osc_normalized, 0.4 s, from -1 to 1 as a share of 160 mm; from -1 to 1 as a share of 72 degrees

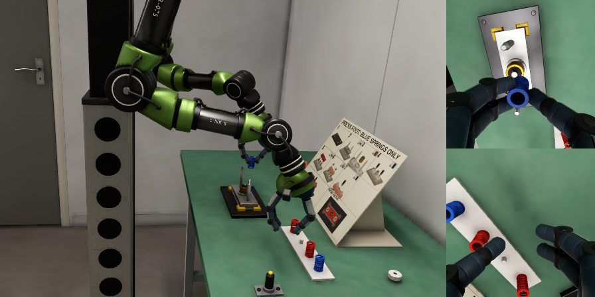R 322 -274 888, -5 4 -100, -87 48 6, 33, tips 0 -25 145, 12 24 147, -12 25 146. L 305 49 953, -6 1 -100, 97 -25 -6, 11, tips 0 15 145, 12 -14 147, -12 -12 146. Base. Camera -16 -1132 1366, 18 94 -30, 98 -17 7

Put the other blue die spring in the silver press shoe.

[0.295, -0.331, 0.003, 0.005, 0.001, -0.087, 0.48, 0.000, 0.000, 0.000, 0.000, 0.000, 0.000, 0.000, 0.000, 0.000, -0.057, 0.183, 0.042, -0.001, -0.003, 0.034, 1.00, 0.000, 0.000, 0.000, 0.000, 0.000, 0.000, 0.000, 0.000, 0.000, 0.000, 0.000, 0.000]
